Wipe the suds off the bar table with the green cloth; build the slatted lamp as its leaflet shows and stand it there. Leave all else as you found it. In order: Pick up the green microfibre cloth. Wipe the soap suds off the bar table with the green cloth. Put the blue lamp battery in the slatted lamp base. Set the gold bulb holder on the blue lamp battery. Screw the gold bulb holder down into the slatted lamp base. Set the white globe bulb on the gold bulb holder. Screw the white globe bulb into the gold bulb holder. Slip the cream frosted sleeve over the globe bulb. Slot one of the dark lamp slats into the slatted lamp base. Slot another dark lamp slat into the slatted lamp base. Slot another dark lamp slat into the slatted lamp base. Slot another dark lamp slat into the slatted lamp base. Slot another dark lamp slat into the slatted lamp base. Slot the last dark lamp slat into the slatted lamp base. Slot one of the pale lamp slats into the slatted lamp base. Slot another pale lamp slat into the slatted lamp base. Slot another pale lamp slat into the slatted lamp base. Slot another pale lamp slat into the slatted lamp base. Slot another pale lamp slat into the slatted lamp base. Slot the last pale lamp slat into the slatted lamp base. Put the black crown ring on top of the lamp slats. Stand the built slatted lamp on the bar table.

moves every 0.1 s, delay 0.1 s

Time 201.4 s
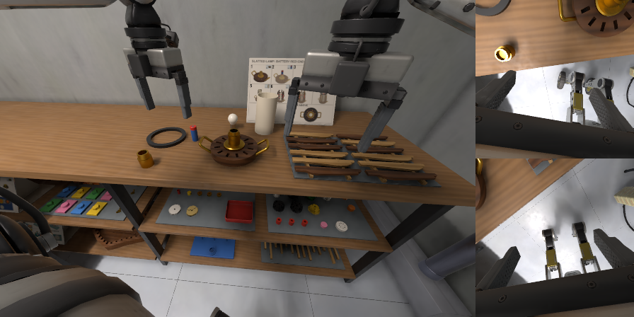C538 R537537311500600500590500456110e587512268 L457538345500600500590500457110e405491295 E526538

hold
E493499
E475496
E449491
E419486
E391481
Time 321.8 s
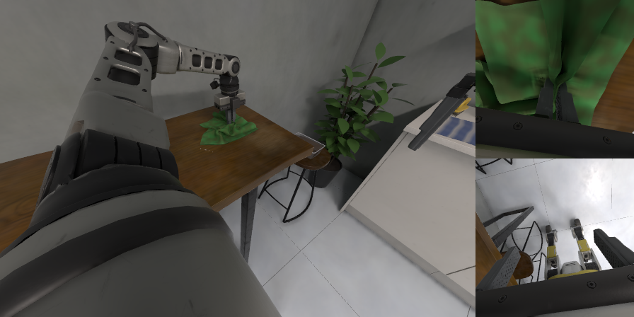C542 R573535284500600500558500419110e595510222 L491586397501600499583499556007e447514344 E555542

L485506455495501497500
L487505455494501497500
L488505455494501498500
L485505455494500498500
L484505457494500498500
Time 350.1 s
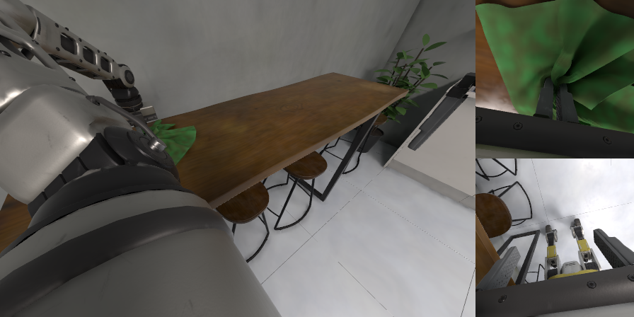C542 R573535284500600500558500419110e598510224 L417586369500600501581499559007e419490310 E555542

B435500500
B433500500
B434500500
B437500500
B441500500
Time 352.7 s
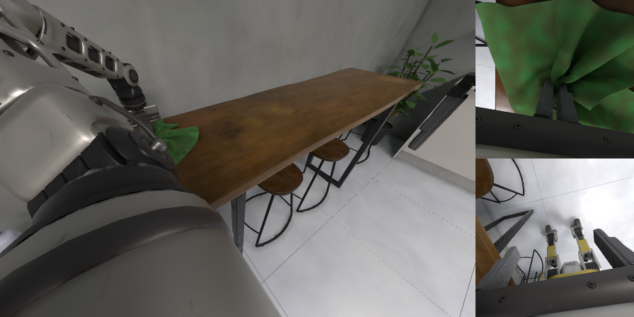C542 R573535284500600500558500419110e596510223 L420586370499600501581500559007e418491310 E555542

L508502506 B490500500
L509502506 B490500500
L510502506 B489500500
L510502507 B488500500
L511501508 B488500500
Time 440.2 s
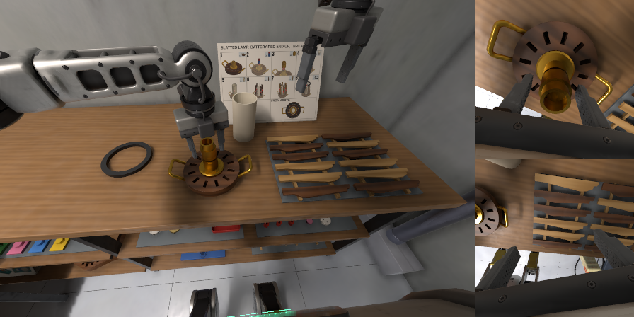C548 R547540343500600500591500542110e597507295 L479579328500600501590500543064e415522295 E495548

L500500500500469500500
L500500500500470500500
L500500500500470499500
L500500500500469499500
L500500500500469500500
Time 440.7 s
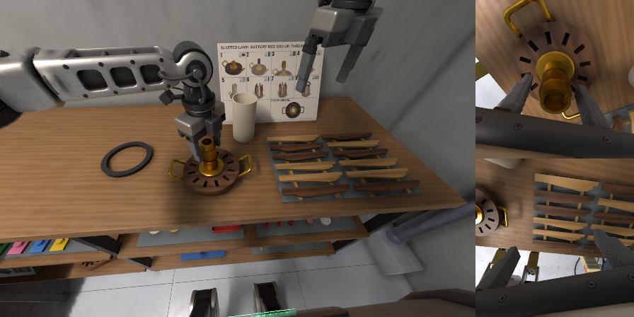C548 R547540343500600500591500542110e597507295 L479579328500600501547499588064e415521295 E495548

L500500500500470500500
L500500500500470500500
L500500500500469500500
L500500500500469500500
L500500500501469500500
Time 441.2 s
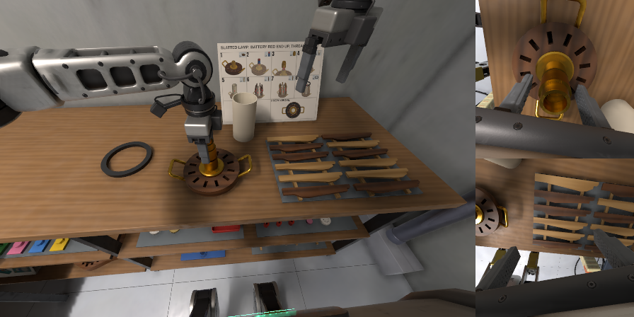C548 R547540343500600500591500542110e597507295 L479579328499600500496500600064e415521295 E495548

L500500500501469500500
L500500500500470500500
L500500500500470500500
L500500500500469500500
L500500499500474500500
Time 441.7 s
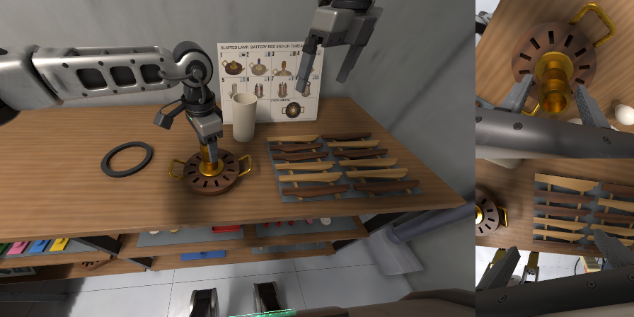C548 R547540343500600500591500542110e597507295 L479579328499600501442499582064e415521295 E495548

L500500500500486500500
L500500500
hold
hold
hold
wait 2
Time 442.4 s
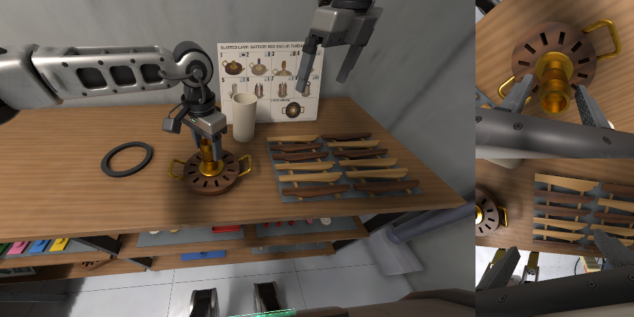C548 R547540343500600500591500542110e597507295 L479579328499600500424499565064e415520295 E495548

L500500500500500500494
hold
L500500500500500500494
hold
L500500500500500500494
hold
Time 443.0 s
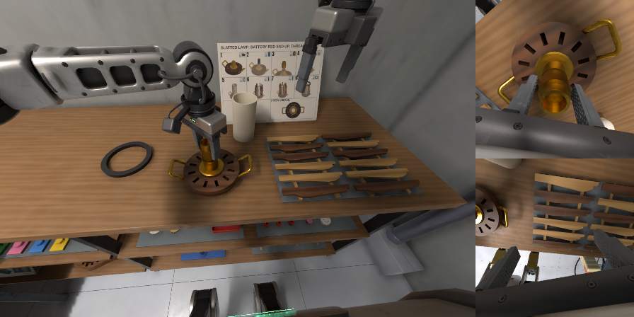C548 R547540343500600500591500542110e597507295 L479579328499600500424499565045e415520295 E495548

L500500500500500500494
hold
L500500500500500500494
hold
hold
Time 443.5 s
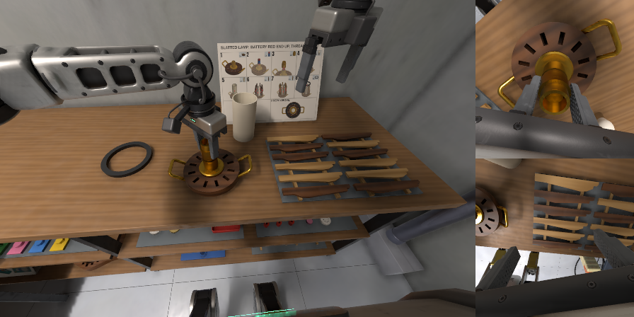C548 R547540343500600500591500542110e597507295 L479579328499600500424499565042e415520295 E495548

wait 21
L500500500500502500500
L500500500500508500500
L500500500500514500500
L500500500500516500500
L500500500500515500500
L500500500500515500500
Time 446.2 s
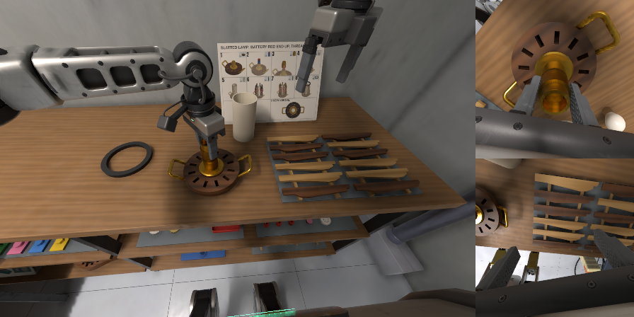C548 R547540343500600500591500542110e597507295 L479579328499600501439499579042e415521295 E495548

L500500500500515500500
L500500500500516500500
L500500500500516500500
L500500500500515500500
L500500500500515500500
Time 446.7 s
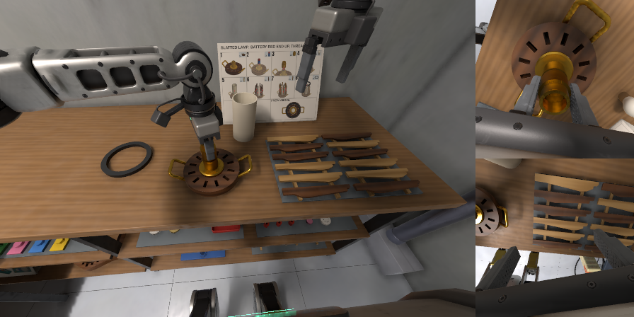C548 R547540343500600500591500542110e597507295 L479579328499600501462499592042e415521295 E495548

L501500500500515500500
L501500500500515500500
L501500500500515500500
L500500500500516500500
L500500500500516500500
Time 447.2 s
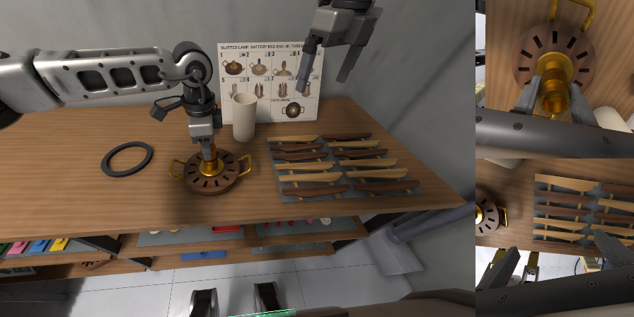C548 R547540343500600500591500542110e597507295 L479579328499600501492499600042e415522295 E495548

L500500500500515500500
L500500500500515500500
L500500500500513500500
hold
hold
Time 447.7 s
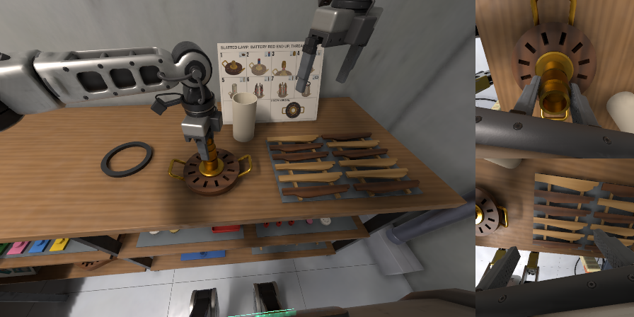C548 R547540343500600500591500542110e597507295 L479579328500600501518499598042e415523295 E495548

L500500499500501500500
L500500500500512500500
L500500500500525501500
L500500500500532501500
L500500500500534500500
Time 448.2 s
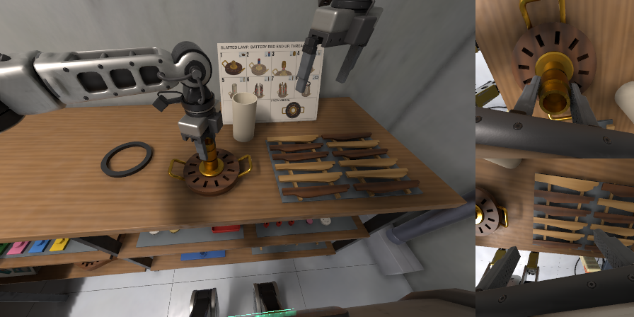C548 R547540343500600500591500542110e597507295 L479579328500600501542499591042e415523295 E495548

L500500500499534500500
L500500500499534500500
L501500500500534500500
L500500500500534501500
L500500500500534501500
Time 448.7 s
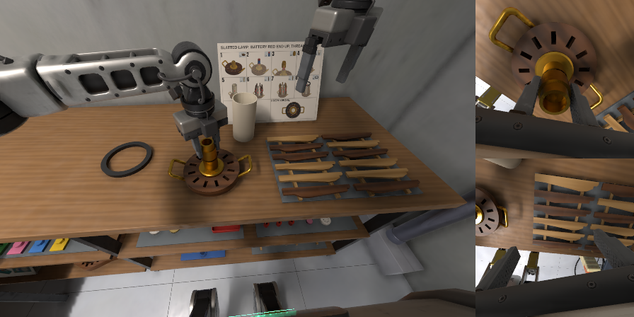C548 R547540343500600500591500542110e597507295 L479579328500600501585499553042e415524295 E495548

L500500499500534501500
L500500499500534501500
L500500500499534501500
L500500500499534501500
L500500500500534501500
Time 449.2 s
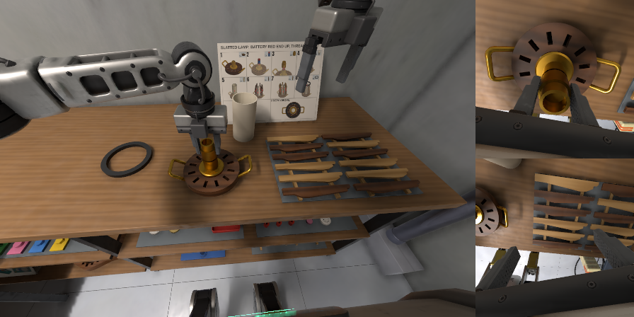C548 R547540343500600500591500542110e597507295 L480579328501600501600499492042e415525295 E495548

L500500500500533500500
L500500500500522500500
hold
hold
L500500500500500500522
